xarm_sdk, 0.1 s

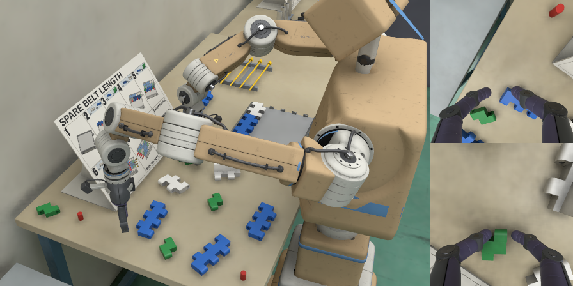R 464 -79 880, 0 0 -100, -59 81 0, 29, tips 0 -23 146, 0 22 146. L 511 279 937, 0 0 -100, 50 -86 0, 29, tips 0 23 146, 0 -23 146. Base. Camera 20 990 1830, 26 -75 -61, -94 -33 0
right.set_servo_cartesian([463.9, -79.0, 879.7, 180.0, -0.2, -144.1])
right.set_gripper_position(195)
right.move_thumb(0.0, -23.0, 145.9)
right.move_index(0.0, 22.5, 146.3)
left.set_servo_cartesian([511.4, 279.4, 937.2, -179.9, -0.1, 30.2])
left.set_gripper_position(199)
left.move_thumb(0.0, 23.2, 145.8)
left.move_index(0.0, -22.9, 146.5)
base.move(0.0, 0.0, 0.0)

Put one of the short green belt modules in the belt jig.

right.set_servo_cartesian([463.2, -78.8, 877.1, 179.9, -0.3, -144.2])
right.set_gripper_position(198)
right.move_index(0.0, 23.2, 146.1)
left.set_servo_cartesian([511.3, 279.4, 937.2, -179.9, -0.1, 30.2])
left.set_gripper_position(201)
left.move_thumb(0.0, 23.4, 145.9)
left.move_index(0.0, -23.3, 146.6)
base.move(0.1, 0.0, 0.0)
